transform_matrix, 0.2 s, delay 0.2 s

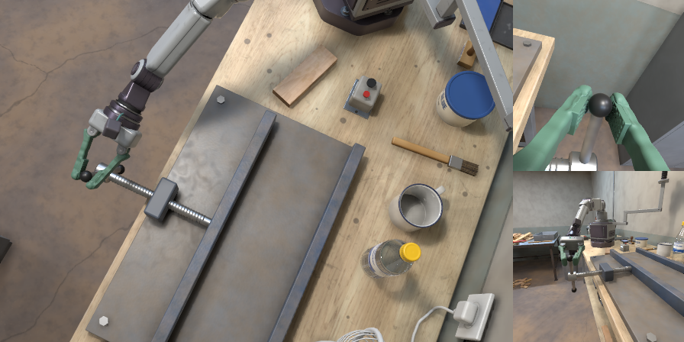R 692 271 1015, 75 57 -33, 62 -79 3, 16. Camera 532 578 1949, -14 -22 -96, -94 34 6
matrix: 0.238 0.615 0.752 0.692 0.226 -0.788 0.573 0.271 0.945 0.033 -0.326 1.015; gripper: 0.016

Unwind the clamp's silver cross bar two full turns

matrix: 0.262 0.614 0.745 0.650 0.246 -0.789 0.563 0.226 0.933 0.036 -0.357 1.017; gripper: 0.010
